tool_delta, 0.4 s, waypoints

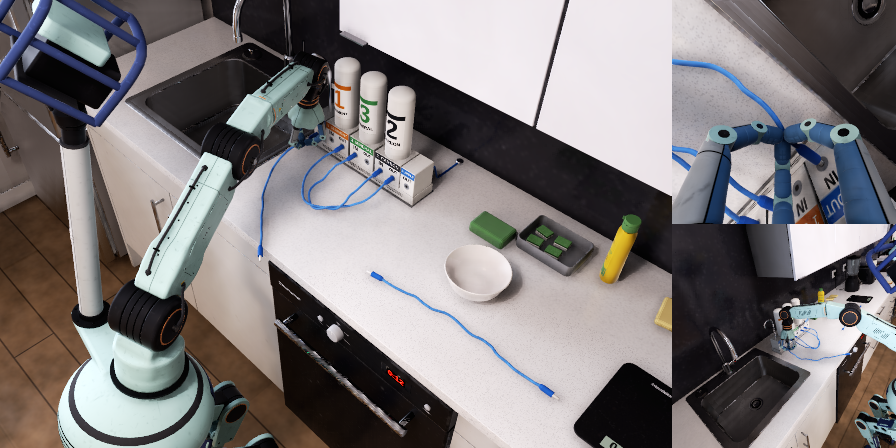R -89 1121 1435, -9 99 12, 59 -4 80, 2, tips 0 -10 135, 10 3 134, -7 2 133. Base. Camera 2080, 0 71 71, 100 0 0

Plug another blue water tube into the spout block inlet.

R499505500500500500498t500512490i483493487m515493488 B500500500
